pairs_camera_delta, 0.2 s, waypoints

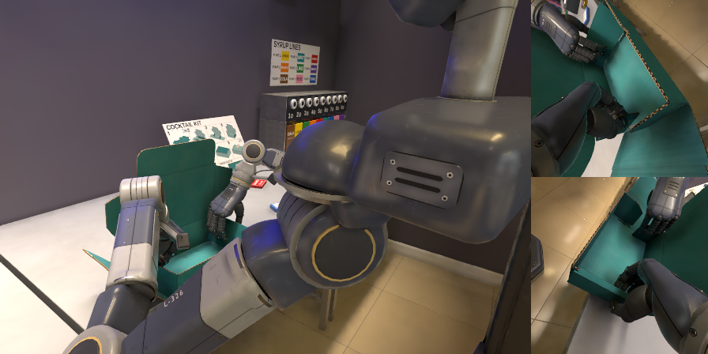R -99 160 929, 0 91 41, -69 29 -66, 26, tips 15 28 123, 21 68 125, 4 70 125, -13 69 121, -28 66 109. L -248 198 769, -45 82 36, -48 11 -87, 0, tips 15 -38 124, 21 -51 126, 5 -50 125, -12 -47 120, -28 -49 110. Base. Camera 1368, 4 -95 -31

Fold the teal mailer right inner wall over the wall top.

R: position x=+0 y=+0 z=+1 rotation rx=+0.0 ry=+0.1 rz=-0.1 grip=-16 thumb thumb_x=+0 thumb_y=+5 thumb_z=-1 index index_x=+0 index_y=-5 index_z=+0 middle middle_x=+0 middle_y=-2 middle_z=-1 ring ring_x=+0 ring_y=+0 ring_z=+0 little little_x=+0 little_y=+0 little_z=+0 | L: position x=+0 y=+7 z=+2 rotation rx=-0.5 ry=+0.2 rz=-0.3 thumb thumb_x=+5 thumb_y=-34 thumb_z=-18 index index_x=-3 index_y=+22 index_z=-11 middle middle_x=+0 middle_y=+3 middle_z=-2 ring ring_x=+0 ring_y=+1 ring_z=-1 little little_x=+0 little_y=+0 little_z=+0 | base forward=+0 left=+0 turn_left=+0.0
